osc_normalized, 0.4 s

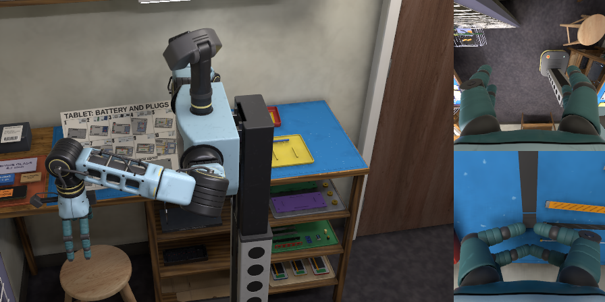R -61 -683 860, 0 -6 -100, 100 9 0, 9, tips 19 -12 109, 19 13 109, -19 6 107, -19 -5 107. L 387 408 1290, 0 0 -100, 0 -100 0, 112, tips 19 66 131, 19 -66 131, -19 -66 131, -19 66 131. Base. Camera 207 1409 2227, -13 -80 -59, -99 16 1

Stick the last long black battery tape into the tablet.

[-0.001, 0.005, 0.012, 0.000, 0.000, 0.000, 1.00, 0.000, 0.000, 0.000, 0.000, 0.000, 0.000, 0.000, 0.000, 0.000, 0.000, 0.000, 0.000, 0.000, 0.002, -0.001, 0.000, 0.000, 0.000, -1.00, 0.000, 0.000, 0.000, 0.000, 0.000, 0.000, 0.000, 0.000, 0.000, 0.000, 0.000, 0.000, 0.000, 0.000, 0.000]
